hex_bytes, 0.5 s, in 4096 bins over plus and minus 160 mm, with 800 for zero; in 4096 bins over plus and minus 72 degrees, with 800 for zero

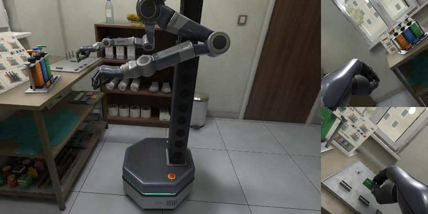R -575 370 1472, -48 88 0, -88 -48 -6, 0, tips 19 55 117, 21 69 126, 4 67 126, -10 38 59, -22 37 54. L -260 317 816, -58 82 0, 82 58 1, 0, tips 14 -48 123, 21 -55 125, 4 -51 125, -13 -51 122, -28 -53 109. Base. Camera 1199, 2 45 89, 100 -5 0

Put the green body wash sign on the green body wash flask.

D6193586880F80F74EFF78018267F88008008008008008008008008008008008007FB801802800800800FF9800800800800800800800800800800800800800800800800800800
